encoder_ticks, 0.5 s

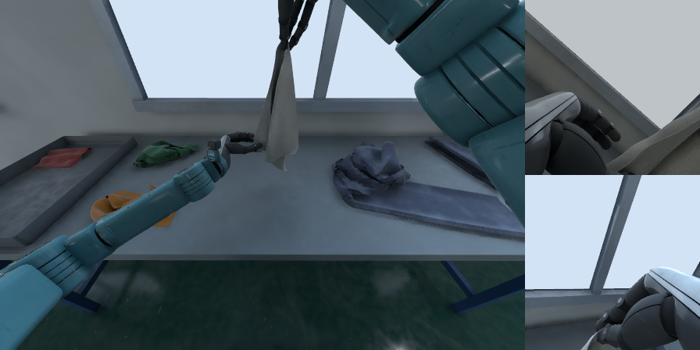R joints 126 0 -66 54 39 -101 89, 680 -53 443, 46 16 -87, 69 -68 24, 0, tips 15 43 125, 22 49 125, 5 48 124. L joints 64 30 -57 103 -3 -39 145, 669 26 204, 47 -88 -9, -88 -47 0, 41, tips 15 -19 124, 21 -75 126, 4 -75 125. Torso joints 204. Base. Head 0 40. Camera 198 0 467, 77 0 -64, 0 -100 0
3480,2046,1300,2665,2496,900,3060,0,15,43,125,22,49,125,5,48,124,2781,2386,1395,3216,2017,1603,3700,41,15,-19,124,21,-75,126,4,-75,125,204,0,0,2048,2048,2503

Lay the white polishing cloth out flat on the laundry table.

3480,2045,1300,2664,2496,899,3060,0,19,73,110,19,29,116,5,41,120,2770,2384,1397,3225,2005,1595,3702,36,15,-21,124,21,-74,125,4,-73,125,204,0,0,2048,2048,2503
